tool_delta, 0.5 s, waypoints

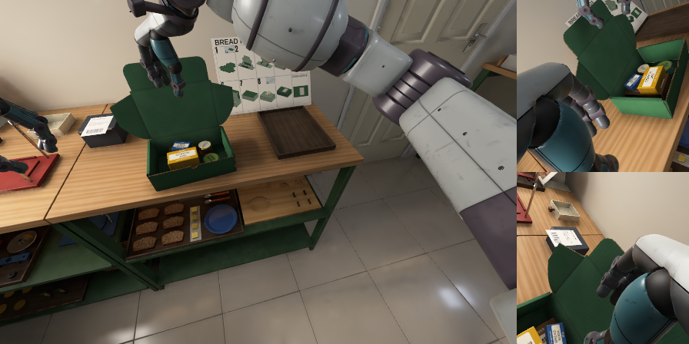R -224 209 498, -8 99 7, -78 -11 61, 49, tips 22 23 153, 30 92 155, 6 93 155. L -460 267 299, 8 98 16, -44 18 -88, 36, tips 21 -30 153, 30 -87 154, 6 -86 154. Base. Camera 1324, 0 73 68, 100 0 0

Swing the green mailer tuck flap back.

R485513451495495540497t500501500i500499500m500497500 L500500500500500500501t500500500i500500500m500501500 B500500500
